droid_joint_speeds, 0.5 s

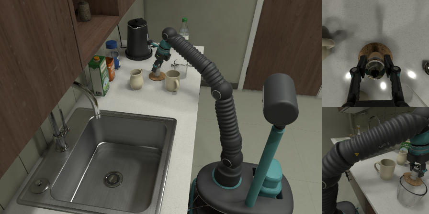R joints 31 13 54 3 94 -9, 535 -270 226, 32 -12 -94, -37 -93 0, 38. Torso joints 138. Camera 288 1035 1024, 13 -76 -63, -99 -17 0

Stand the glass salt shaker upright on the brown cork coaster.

[0.00, -0.01, 0.04, 0.00, -0.02, 0.00, 0.64, 0.000]
